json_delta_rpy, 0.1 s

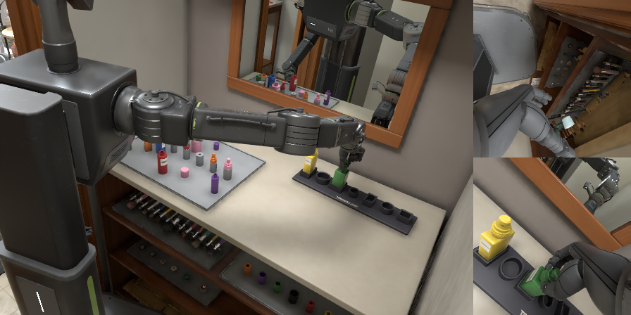R 499 -637 925, -2 0 -100, 96 -28 -2, 18, tips 12 22 104, 20 52 105, 5 54 105, -9 34 53, -18 33 48. L 146 114 714, 64 -73 22, -5 25 97, 81, tips 13 10 103, 18 -89 104, 3 -90 105, -11 -90 102, -24 -88 86. Base. Camera -605 -593 1621, 80 23 -56, 32 -94 8

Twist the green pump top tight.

{"right": {"rotation": {"roll": -0.1, "pitch": -0.3, "yaw": -10.4}, "grip": 0.05, "middle": {"middle_x": 0.2, "middle_y": -1.0, "middle_z": -0.2}, "ring": {"ring_x": 0.0, "ring_y": 0.0, "ring_z": -1.5}}}
